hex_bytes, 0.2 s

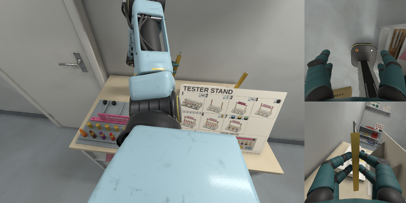R 119 364 566, 97 25 1, 8 -26 -96, 9, tips 18 -12 129, 19 13 130, -19 13 130, -19 -12 130. L -346 539 -189, 0 100 0, 12 0 99, 112, tips 19 66 131, 19 -66 131, -19 -66 131, -19 66 131. Base. Head -83 48. Camera 601, 0 75 66, 100 0 0

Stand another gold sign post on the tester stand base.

75F729A1F75993392EFFF800800800800800800800800800800800800800800800800800800000800800800800800800800800800800800800800800800800800
